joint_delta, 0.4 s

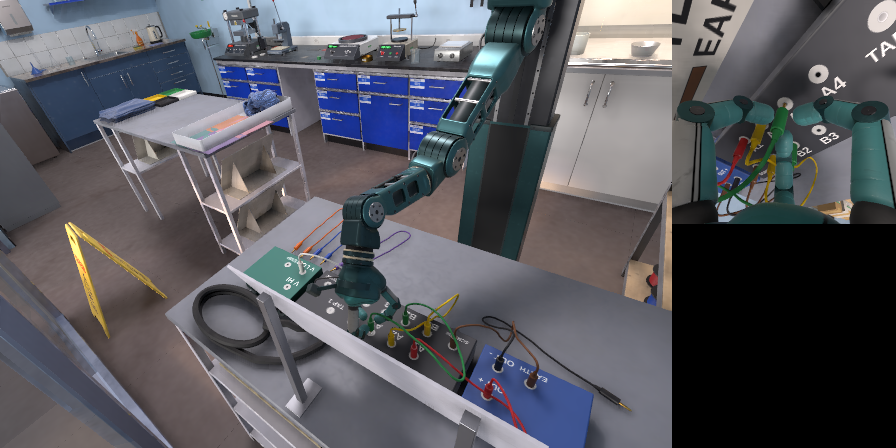R joints 9 49 47 23 -57 158, 695 -41 901, 4 14 -99, -98 -18 -6, 22, tips 0 -20 137, 16 9 136, -17 10 136. Torso joints 697. Base. Camera 1043 224 1503, -59 -54 -60, -59 79 -12

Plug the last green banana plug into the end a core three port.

R481521472466490464500t500501500i500500500m500500500 B500500500
